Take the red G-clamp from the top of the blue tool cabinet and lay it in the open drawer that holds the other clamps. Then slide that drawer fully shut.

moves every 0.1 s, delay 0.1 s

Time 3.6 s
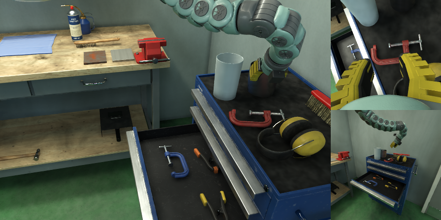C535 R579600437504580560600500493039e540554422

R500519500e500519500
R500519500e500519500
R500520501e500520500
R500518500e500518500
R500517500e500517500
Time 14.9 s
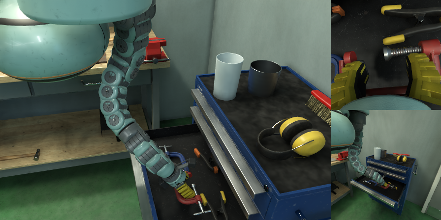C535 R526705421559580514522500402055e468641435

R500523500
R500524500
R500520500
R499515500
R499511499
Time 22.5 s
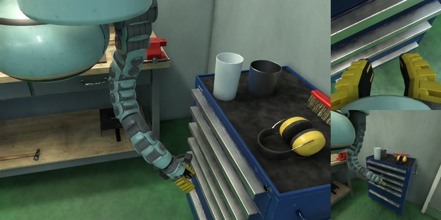C535 R528704426570571494491500400045e469646458

R492497498500500501533
hold
hold
hold
hold
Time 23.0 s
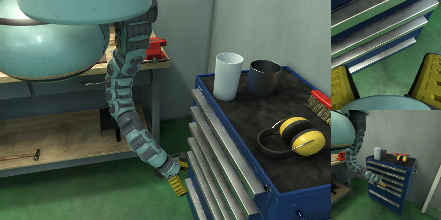C535 R524702425568573493491500400085e466644458

hold
hold
hold
hold
hold
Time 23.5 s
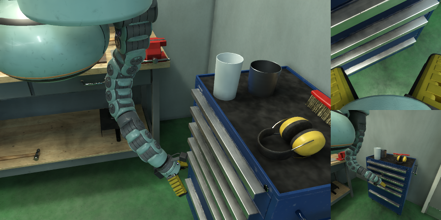C535 R524702425568573493491500400087e466644458

hold
hold
hold
hold
hold
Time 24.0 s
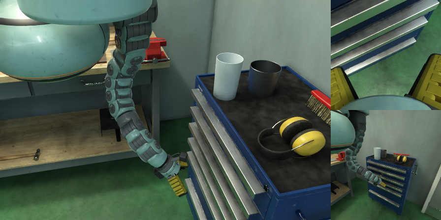C535 R524702425568573493491500400087e466644458

done
